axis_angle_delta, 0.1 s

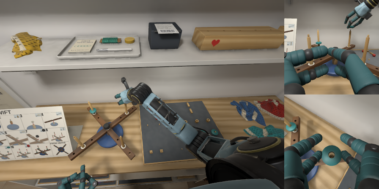R 584 -122 241, 71 18 -68, 25 -97 0, 30, tips 19 -24 131, 19 23 131, -19 25 131, -19 -25 131. L 320 135 192, 89 -43 16, -43 -90 0, 0, tips 1 0 133, 19 -13 105, -19 -13 106, -19 13 105. Base. Head -24 46. Camera 125 -33 725, 64 -28 -72, -41 -91 0

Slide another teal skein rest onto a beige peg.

right position: 0.0 0.0 -0.2; gripper: 3.1; thumb: 0.0 0.0 0.0; index: 0.0 0.0 0.0; middle: 0.0 -1.9 -0.6; ring: 0.0 1.9 -0.6
left position: 0.0 0.0 0.0; rotation: 0.18 -0.98 0.04 0.1; gripper: 0.0; thumb: 0.0 0.0 0.0; index: 0.0 0.0 0.0; middle: 0.0 0.0 0.0; ring: 0.0 0.0 0.0
base: 0.0 0.0 0.0
